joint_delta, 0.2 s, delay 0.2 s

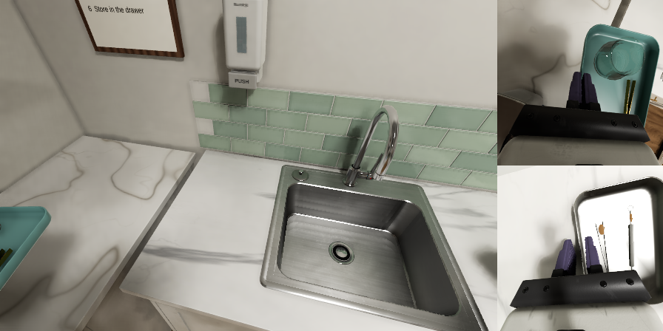R joints 43 74 -55 64 -132 80 101, 410 -789 43, -17 -56 -81, -96 28 0, 19. L joints 4 82 24 124 -101 84 30, 431 465 329, 63 -1 -78, -2 -100 0, 3. Torso joints 388. Base. Camera 244 -5 646, 76 -4 -65, -6 -100 0

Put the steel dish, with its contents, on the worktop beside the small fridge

R532552522578513568481500 L500498502500501501500497 B500500500
